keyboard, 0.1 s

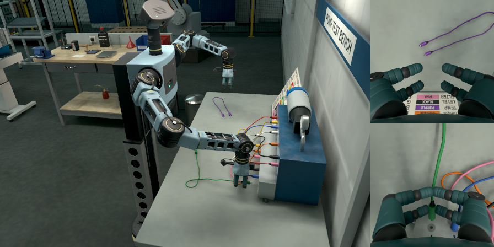R 190 889 972, -1 100 1, 24 0 97, 0, tips 19 -5 108, 19 7 108, -19 11 107, -19 -12 107. L 224 732 1687, 0 100 0, 27 0 96, 29, tips 19 22 109, 19 -23 109, -19 -23 109, -19 23 109. Base. Camera 917, -3 50 87, 100 6 0

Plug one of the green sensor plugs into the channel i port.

-
